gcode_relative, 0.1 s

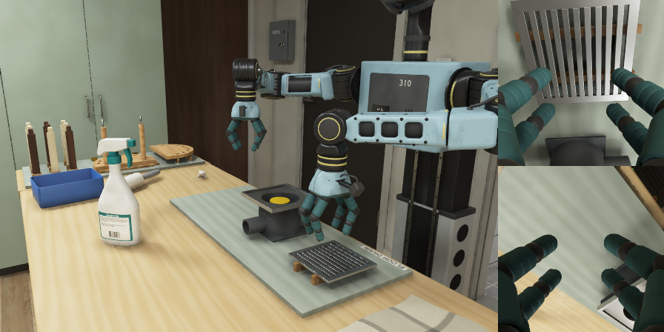R 423 -284 197, 1 2 -100, -71 71 1, 39, tips 18 -28 131, 19 28 131, -19 28 131, -19 -27 131. L 472 153 101, 0 -1 -100, 100 -7 0, 50, tips 19 33 131, 19 -33 131, -19 -33 131, -19 33 131. Base. Camera 1025 765 458, -49 -83 -26, -86 50 0

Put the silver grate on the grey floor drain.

T1 G91 G1 X0.0 Y0.0 Z0.0 A0.0 B0.0 C0.0 S38.9
T2 G91 G1 X0.0 Y1.8 Z-0.9 A0.0 B0.0 C0.5 S50.4
